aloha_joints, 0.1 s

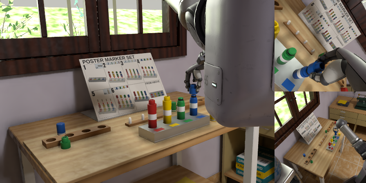R joints 151 58 -105 94 102 -60 -116, 10 -641 149, 0 0 -100, 58 -81 0, 23, tips 13 20 104, 19 57 106, 5 55 105, -9 36 47. Torso joints 832. Base. Camera 231 371 365, 0 -98 -21, -100 1 -4
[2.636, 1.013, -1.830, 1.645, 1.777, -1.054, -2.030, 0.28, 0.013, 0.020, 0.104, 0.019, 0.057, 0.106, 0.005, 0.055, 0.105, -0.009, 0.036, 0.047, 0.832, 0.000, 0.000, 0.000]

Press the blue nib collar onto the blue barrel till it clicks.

[2.645, 1.022, -1.836, 1.646, 1.788, -1.065, -2.040, 0.10, 0.016, 0.048, 0.094, 0.017, 0.040, 0.101, 0.005, 0.043, 0.100, -0.009, 0.035, 0.047, 0.832, 0.000, 0.000, 0.000]
